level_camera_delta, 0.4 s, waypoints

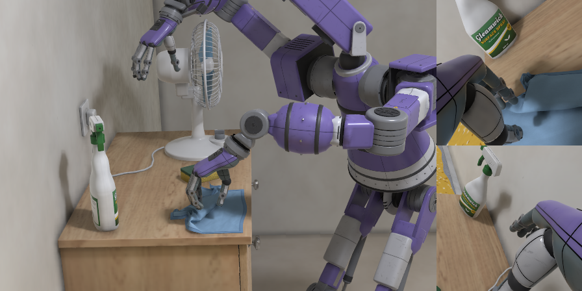R -173 441 1890, 0 100 0, -74 0 -68, 96, tips 15 -12 123, 21 106 124, 4 106 125, -13 107 122. L -50 689 1590, -6 100 -3, 100 6 5, 33, tips 13 -22 124, 23 -69 129, 2 -72 127, -13 -68 122. Camera 1693, -1 33 94, 100 4 0

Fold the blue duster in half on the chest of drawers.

R500500500 L449502517489553502503t502499501i498497496m502501499r500495500
